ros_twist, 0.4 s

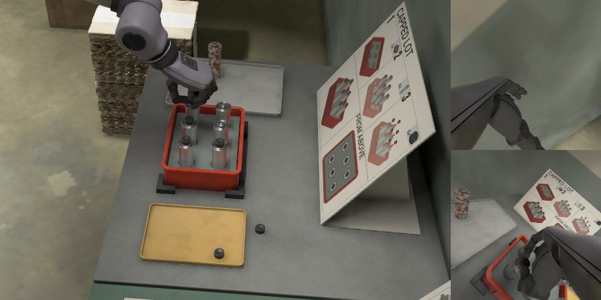R 226 -245 922, 0 0 -100, 98 20 0, 6, tips 15 30 108, 22 59 109, 5 45 63, -12 43 56, -28 40 51. L 592 425 1036, 0 0 -100, -100 0 0, 96, tips 15 12 123, 26 -105 124, 5 -106 125, -16 -106 122, -40 -102 103. Base. Camera 345 -1256 1751, -3 73 -69, 100 8 4

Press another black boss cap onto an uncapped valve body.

right_twist: {linear: {x: 0.002, y: 0.001, z: -0.006}, angular: {x: 0.00, y: 0.00, z: 0.00}}
right_gripper: {position: 0.000}
right_thumb: {thumb_x: 0.000, thumb_y: 0.000, thumb_z: 0.000}
right_index: {index_x: 0.000, index_y: 0.000, index_z: 0.000}
right_middle: {middle_x: 0.000, middle_y: 0.000, middle_z: 0.000}
right_ring: {ring_x: 0.000, ring_y: 0.000, ring_z: 0.000}
right_little: {little_x: 0.000, little_y: 0.000, little_z: 0.000}
left_twist: {linear: {x: 0.000, y: 0.000, z: 0.000}, angular: {x: 0.00, y: 0.00, z: 0.00}}
left_gripper: {position: 0.096}
left_thumb: {thumb_x: 0.000, thumb_y: 0.000, thumb_z: 0.000}
left_index: {index_x: 0.000, index_y: 0.000, index_z: 0.000}
left_middle: {middle_x: 0.000, middle_y: 0.000, middle_z: 0.000}
left_ring: {ring_x: 0.000, ring_y: 0.000, ring_z: 0.000}
left_little: {little_x: 0.000, little_y: 0.000, little_z: 0.000}
cmd_vel: {linear: {x: 0.000, y: 0.000}, angular: {z: 0.000}}
